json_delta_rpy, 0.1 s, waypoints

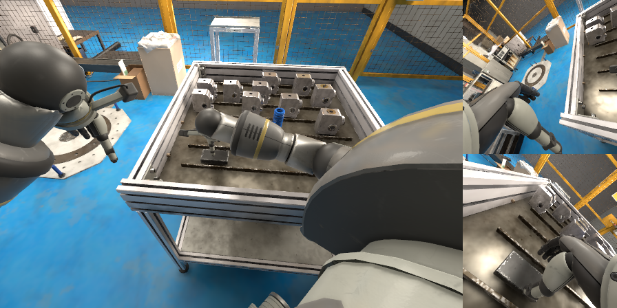R 633 -324 64, 0 0 -100, 71 -71 0, 58, tips 12 4 104, 18 75 105, 3 75 105, -10 75 103, -23 77 91. L 597 -38 274, 0 0 -100, -100 0 0, 81, tips 13 10 103, 18 -89 104, 3 -89 105, -11 -90 102, -24 -88 86. Camera 209 -51 551, 53 -44 -73, -64 -77 0

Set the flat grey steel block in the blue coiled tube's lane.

{"right": {"position": {"x": -0.4, "y": 0.8, "z": -6.8}, "rotation": {"roll": -0.2, "pitch": -0.2, "yaw": 0.4}, "thumb": {"thumb_x": 0.1, "thumb_y": 0.4, "thumb_z": 0.0}, "index": {"index_x": 0.1, "index_y": 0.2, "index_z": 0.0}, "middle": {"middle_x": 0.0, "middle_y": 0.0, "middle_z": -0.4}, "ring": {"ring_x": 0.0, "ring_y": 0.2, "ring_z": 0.0}, "little": {"little_x": 0.1, "little_y": 0.2, "little_z": 0.1}}, "left": {"position": {"x": -0.2, "y": -0.3, "z": 0.2}}}
